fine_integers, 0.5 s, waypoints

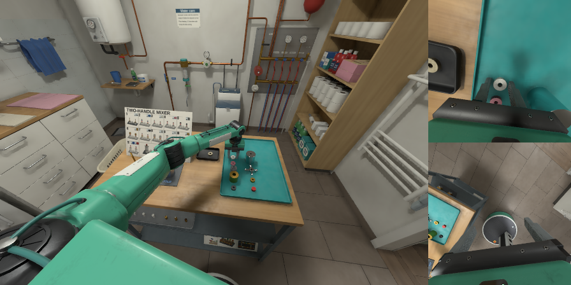R 420 -422 1141, 0 0 -100, -57 -82 0, 110. L 755 133 839, 0 0 -100, 27 -96 -1, 40. Base. Camera 135 27 1478, 71 26 -65, 35 -94 0
42025,-42236,114148,-29947,9371,-13,11000,75461,13309,83858,-31068,-4311,42,3959,0,0,0

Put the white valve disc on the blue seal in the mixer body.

42039,-42248,114138,-30003,9336,-29,11000,75437,13301,83864,-31078,-4320,31,2557,30,0,1
